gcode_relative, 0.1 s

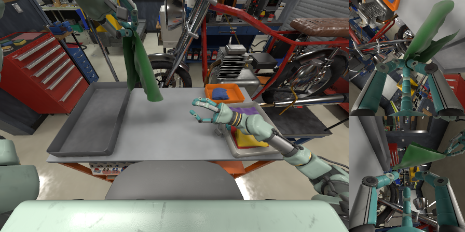R 441 -90 1122, 36 93 9, 46 -26 85, 41, tips 0 -29 147, 25 14 147, -25 14 147. L 507 131 1380, 64 -22 -74, -70 23 -68, 4, tips 0 9 147, 9 -6 147, -8 -6 147. Base. Head 0 52. Camera 101 -1 1489, 61 0 -79, 0 -100 0

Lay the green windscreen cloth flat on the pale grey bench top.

T1 G91 G1 X-0.1 Y0.0 Z0.4 A0.2 B0.0 C0.0 S41.2
T2 G91 G1 X-0.2 Y-0.4 Z0.2 A0.0 B0.0 C0.0 S0.0
